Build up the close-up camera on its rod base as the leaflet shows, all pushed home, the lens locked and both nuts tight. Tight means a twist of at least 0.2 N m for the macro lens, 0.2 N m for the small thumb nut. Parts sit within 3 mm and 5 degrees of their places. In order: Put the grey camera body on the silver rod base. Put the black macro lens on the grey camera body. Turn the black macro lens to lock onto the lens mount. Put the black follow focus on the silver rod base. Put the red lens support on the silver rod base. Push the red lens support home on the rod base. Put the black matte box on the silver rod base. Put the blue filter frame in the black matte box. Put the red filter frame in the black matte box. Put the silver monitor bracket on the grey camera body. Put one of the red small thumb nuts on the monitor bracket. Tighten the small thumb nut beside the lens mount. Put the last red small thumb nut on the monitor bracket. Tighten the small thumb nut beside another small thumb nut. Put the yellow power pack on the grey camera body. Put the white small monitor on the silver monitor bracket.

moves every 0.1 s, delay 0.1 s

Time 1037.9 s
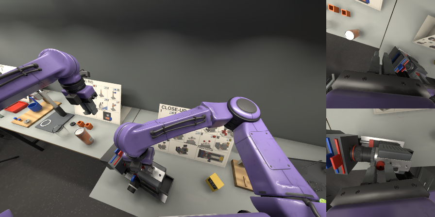C545 R479620290500600500597500475025e560567313 L420591337500600500599500487012e376551266

R500500499500568499500e499466492
R500500499500568499500
R500500499500568499500e497466489
R500500499500568500500
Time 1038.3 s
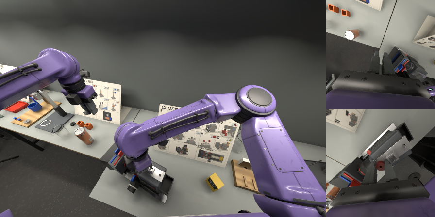C545 R479620290500600500544500410025e560554310 L420591337500600500599500487012e376551266

R500499499500568500500e495467485
R500499499500568500500
R500499499500567499500e493468481
R500500499500567499500
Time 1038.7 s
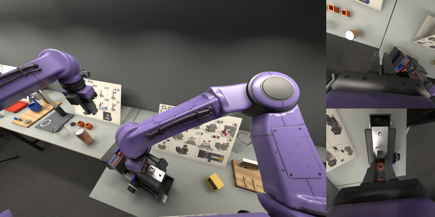C545 R479620290500600500461500408025e558541304 L420591337500600500599500487012e376551266

R500499499500568499500e490469478
R500499499500568500500
R500499500501566500500e488471474
R500499500501559499500
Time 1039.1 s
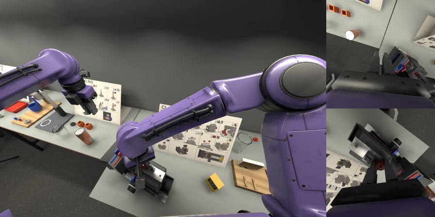C545 R479620290500600499405500468025e555530296 L420591337500600500599500487012e376551266

R500499500501549499500
R500499500500538500500e491485482
R500499500500529500500
R500499500500518500500
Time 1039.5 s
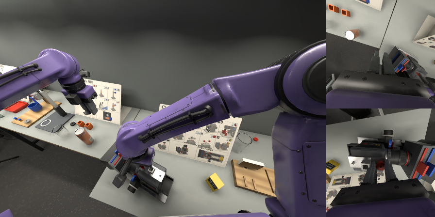C545 R479620290500600499404500527025e551521288 L420591337500600500599500487012e377551267

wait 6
R499498500
hold
hold
R499498500500511500500
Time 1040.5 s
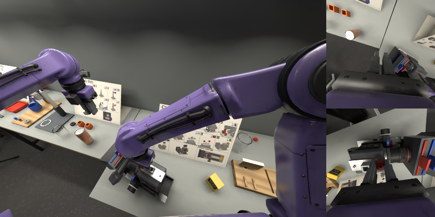C545 R479620290500600499407501537025e550520286 L420591337500600500599500487012e376551266

R500498500500521500500e496493490
R500499499501529500500
R500499499501530500500
R500499499500530500500e492491484
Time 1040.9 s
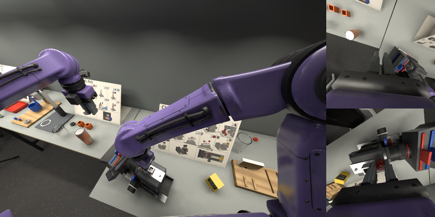C545 R479620290500600500417500555024e548518283 L420591337500600500599500487012e376551266

R500499500500528500500
R500499500500521500500
R500499500
hold
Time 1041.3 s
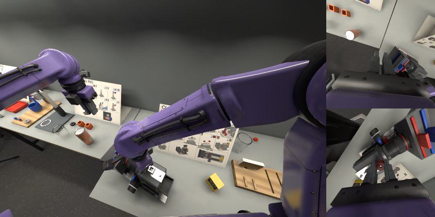C545 R479620290500600500439500580023e545515277 L420591337500600500599500487012e377551266

hold
R500499500500501500510
R500499500500501500505
hold
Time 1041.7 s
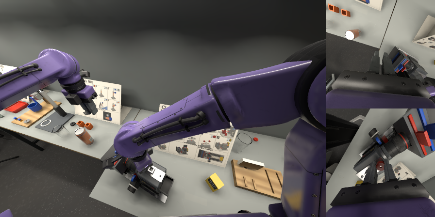C545 R479620290500600500442500581033e545515277 L420591337500600500599500487012e377551266

hold
hold
hold
hold
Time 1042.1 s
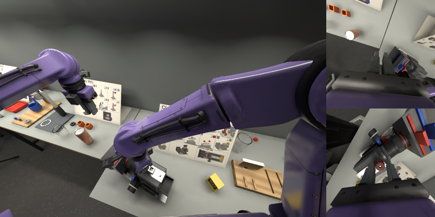C545 R479620290500600500442500582028e545515277 L420591337500600500599500487012e377551266

hold
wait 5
R501501500
hold
hold
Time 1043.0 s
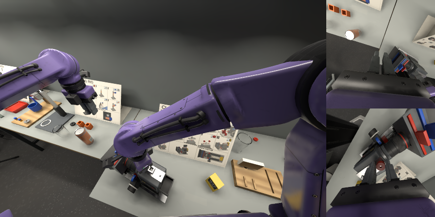C545 R479620290500600500442500582028e545515277 L420591337500600500599500487012e377551267

hold
R500496499
R500492499
R500485500500499500500e509498499
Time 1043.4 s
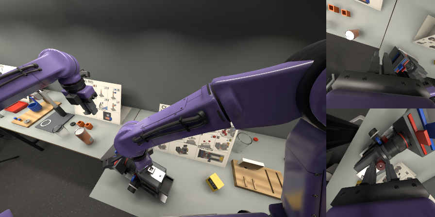C545 R479620290500600500442500582028e545515277 L420591337500600500599500487012e377551266

R501479502500498500500e513497499
R509470511500496500500e523496501
R519463521500493500522e534496502
R534460533500491500500e547499504
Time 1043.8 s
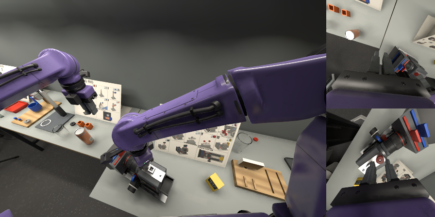C545 R481611292500600500439500580029e550514276 L420591337500600500599500487012e377551267

R546461539500489500500e554502503
R556464541500488499500e558505501
R561466538500488499500e559508498
R564469534500488499500e559511494
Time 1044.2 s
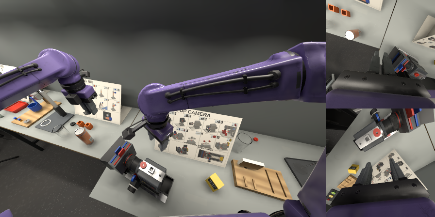C545 R497597305500600500429500570050e569514277 L420591337500600500599500487012e376551266

R567472531500488499500e558514490
R570475527500488499500e556518487
R573478524500488499500e554521484
R575482521500488499500e552525482
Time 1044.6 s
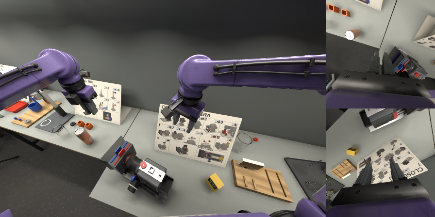C545 R521587316499600500419499559050e590519274 L420591337500600500599500487012e377551266

R576485519500488499500e552534486
R577489516500488499500e549538486
R578493515500488498500e546543486
R579498513500488498500e540545485
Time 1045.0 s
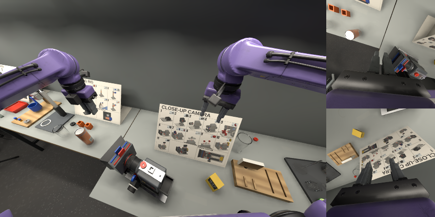C545 R548581323499600500411499546050e610530269 L420591337500600500599500487012e376551266

R579502511500489498500e535545483
R579508510500489499500e530544481
R579512509500488499500e525542480
R577518508499488499500e520541483
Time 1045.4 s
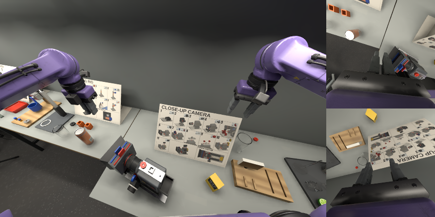C545 R577582327499600500406499533050e624547262 L420591337500600500599500487012e376551266

R576523508500488498500
R574529508500488498500
R572534509500488498500
R568540509499489499500
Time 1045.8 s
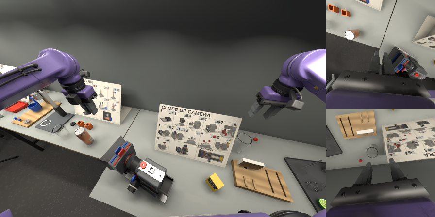C545 R604591330499600500402499518050e630562256 L420591337500600500599500487012e376551266

R566544509500489499500
R562549510500488499500
R558553511500488498500
R554558513500488498500
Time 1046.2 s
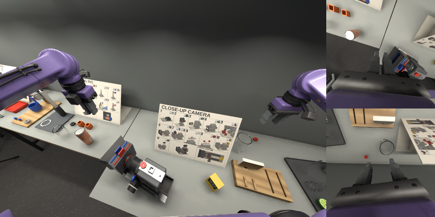C545 R627607334499600500400499503050e632571253 L420591337500600500599500487012e376551267

R550561514501488499500
R545564515501488499500
R541566516501488499500
R536568518501488498500
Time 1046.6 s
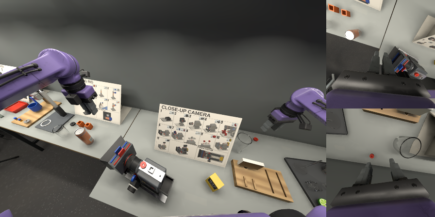C545 R644629339499600499401498489050e631571255 L420591337500600500599500487012e376551267

R531568518502488499500
R523559516502490499500
R515547511502492499500
R507527507
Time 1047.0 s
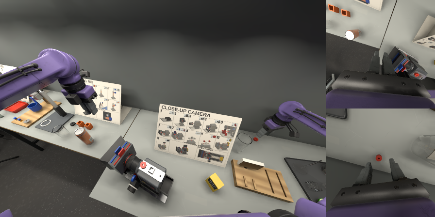C545 R654652344499600499403498475050e627569269 L420591337500600500599500487012e376551266

hold
R500502501
hold
hold
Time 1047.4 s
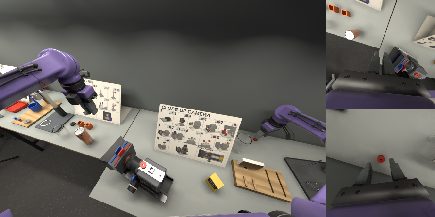C545 R655657345500600500404500473050e625571274 L420591337500600500599500487012e376551267

hold
hold
R500509501500500499500
R500518501
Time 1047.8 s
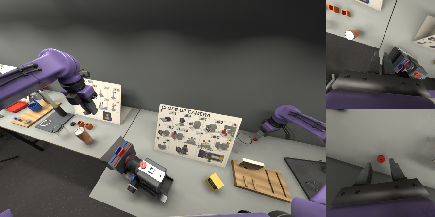C545 R655657345500600500404500473050e625571273 L420591337500600500599500487012e376551266

R500525501
R500525501
R500521501
R500514500
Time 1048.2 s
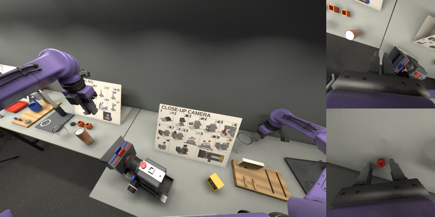C545 R655666346500600500404500473050e624573277 L420591337500600500599500487012e376551266

R500507500
hold
hold
hold
R500500500500500500460
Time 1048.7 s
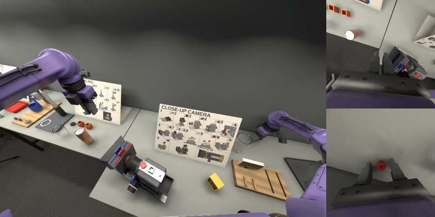C545 R655668346501600500404500473050e623575278 L420591337500600500599500487012e377551267

R500500500500500500460
R500500500500500500460
R500500500500500500475
hold
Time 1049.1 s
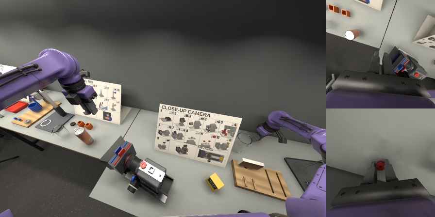C545 R655668346501600500404500473025e623575278 L420591337500600500599500487012e376551266

hold
hold
hold
R499490500
R499479499
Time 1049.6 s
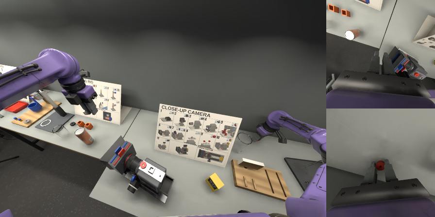C545 R655668346500600500404500473024e623575278 L420591337500600500599500487012e376551266

R496467496e511489478
R491459490e515489470
R485452485
R479446482
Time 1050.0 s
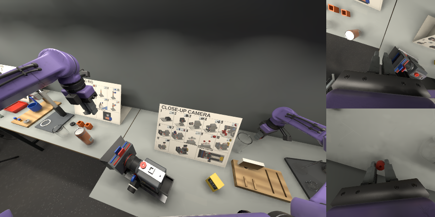C545 R654658344501600500404501473024e626571271 L420591337500600500599500487012e377551266

R474444484
R470445490
R462451495
R456459497
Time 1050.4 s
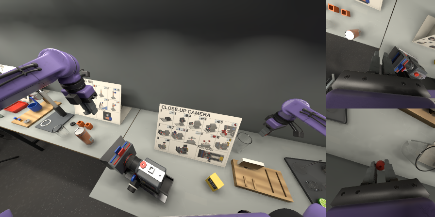C545 R645639340501600501404501473024e631571257 L420591337500600500599500487012e376551267

R457470496
R464480495
R478490495
hold
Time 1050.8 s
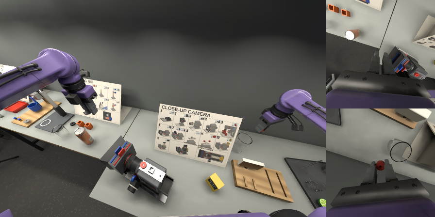C545 R631626338501600500404501473024e632572254 L420591337500600500599500487012e377551266

hold
hold
hold
B499500500
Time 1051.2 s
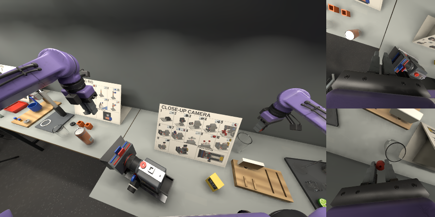C545 R628626337500600500404500473024e632573254 L420591337500600500599500487012e376551266

B492500500
B480500501
B466500503
B453500504
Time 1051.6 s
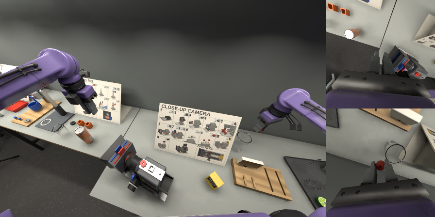C545 R628626337501600499404500473024e632572252 L420592337500600500599500487012e377551264

B444500504
B439500504
B438500504
B441500504
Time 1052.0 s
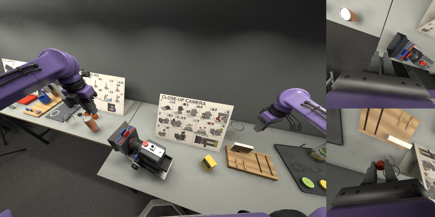C545 R628625338501600500404501473024e632573254 L420591337500600500599500487012e377551267

B448500504
B459500503
B472500502
B486500501
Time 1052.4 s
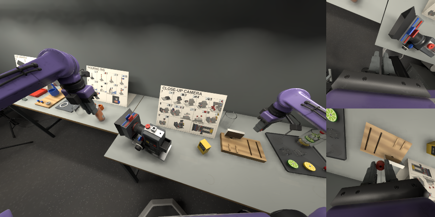C545 R628625338501600500404501473024e632573255 L420591337500600501599500487012e376551268

hold
hold
hold
hold
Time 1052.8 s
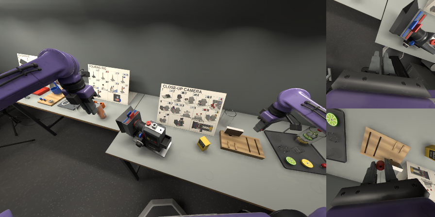C545 R628626337501600500404500473024e632572253 L420591337500600500599500487012e377551266

hold
hold
hold
hold
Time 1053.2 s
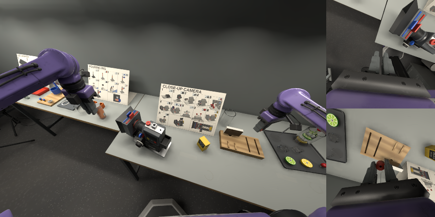C545 R628625338501600500404501473024e632573254 L420591337500600500599500487012e376551267

hold
hold
hold
R489497499500491500500
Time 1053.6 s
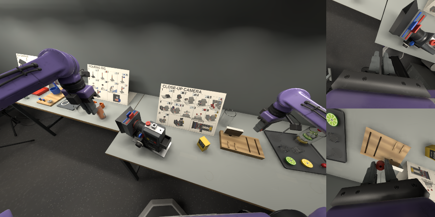C545 R628626337501600500404500473024e632572254 L420591337500600500599500487012e377551266

R477494499500481500500
R460489499500467500500
R448485499500457500500
R440483498499451500500
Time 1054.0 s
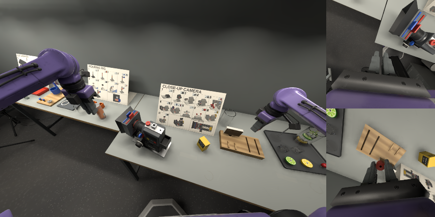C545 R621624337501600500411501454024e632572254 L420591337500600500599500487012e376551266

R439482497499449500500
R438483497499448501500
R438483497499448501500
R438482498499448501500
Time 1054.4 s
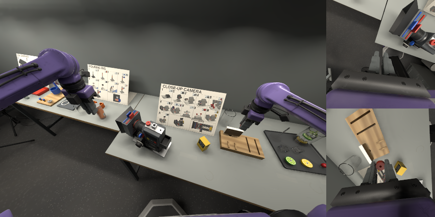C545 R600618336501600500456501410024e630565259 L420591337500600500599500487012e377551267

R438482498500449501500
R438482498500449501500e484478526
R437482497500449501500e482480527
R437483497499448501500e478480530
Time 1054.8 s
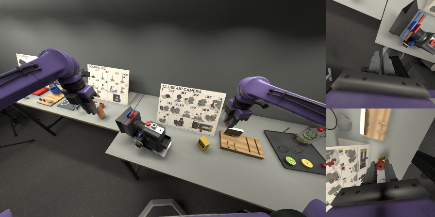C545 R578611336501600500519500402024e625556267 L420591337500600500599500487012e377551267

R437484498499448501500e475480531
R437485498499448501500e472482532
R437485498500449501500e470485532
R436487498500449501500e468489532
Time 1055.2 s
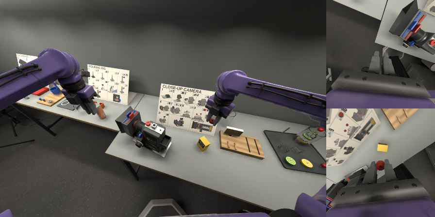C545 R555605335502600499574498433024e616548278 L420591337500600500599500487012e377551266

R436489498500449501500e465492533
R436492498500448501500e461496534
R436494498500448501500e460500533
R436498498499448502500e457505533
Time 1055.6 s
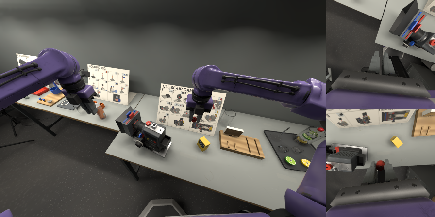C545 R532601334502600500600498491024e603544290 L420591337500600500599500487012e377551267

R436503498499449502500e455510532
R437510498500449501500e454515530
R441516498500450501500e455522528
R453523498500455501500e464527523
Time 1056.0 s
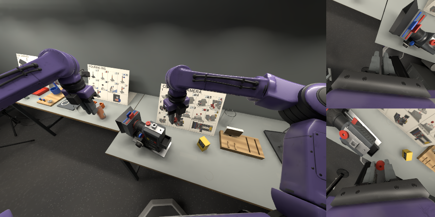C545 R510602333501600500585499553024e587547302 L420591337500600500599500487012e377551267

R467528499500463501500e476529517
R483527500500477501500
R494522500500489501500
R499513500
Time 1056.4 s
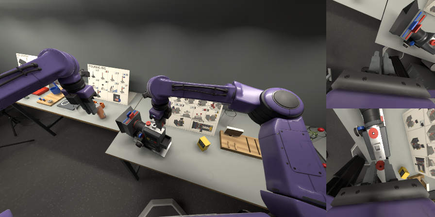C545 R496611332501600500550500586024e576556309 L420591337500600500599500487012e377551266

hold
R500502500
hold
hold
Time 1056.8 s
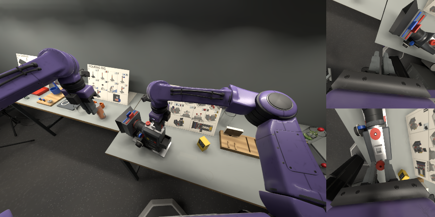C545 R496614332501600500548500588024e576558309 L420591337500600500599500487012e377551267

hold
R501502501
R501504501
R501506501501501500500
R500506501
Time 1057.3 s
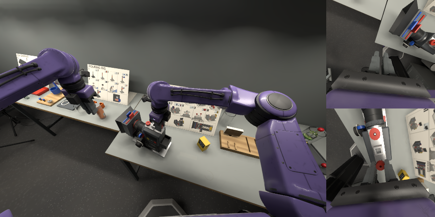C545 R496615333501600500548500588024e576558310 L420591337500600500599500487012e377551267

R500506501
R500505500
R500505500
R500505500
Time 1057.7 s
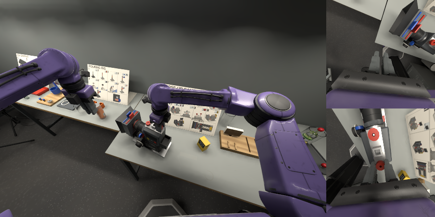C545 R496617333501600501549499587024e576559310 L420591337500600500599500487012e377551266

R500505500
R500505500
R500504500
hold
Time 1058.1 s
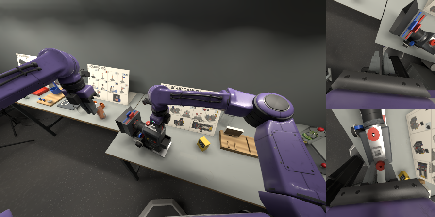C545 R496619333501600501549499587024e576560310 L420591337500600500599500487012e377551267

hold
R500502500500524501500e500495499
R500503500499548501500
R500503500499565501500e497479495
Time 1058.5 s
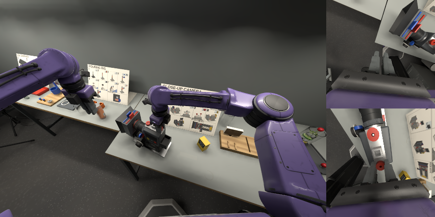C545 R496619333500600501554499584024e576560310 L420591337500600500599500487012e377551267

R500502499500568500500
R500502499500569499500e493475493
R500502500500569499500
R499502500500569500500
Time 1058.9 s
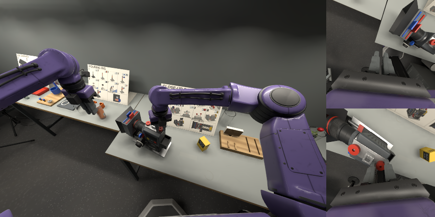C545 R496619333500600500599500517024e575551308 L420591337500600500599500487012e377551267

R499502500500568500500e489475491
R499502500500568500500
R499502500499568500500
R499502500500569500500e484475487
